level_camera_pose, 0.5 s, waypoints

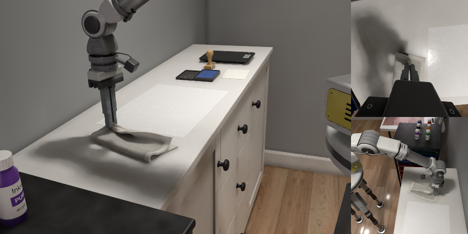R -177 362 865, 0 100 0, 57 0 82, 4. Camera 1207, -2 38 92, 100 4 0
R456591466500600500557500582004

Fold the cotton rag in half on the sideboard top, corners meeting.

R456592468499600500558500582000
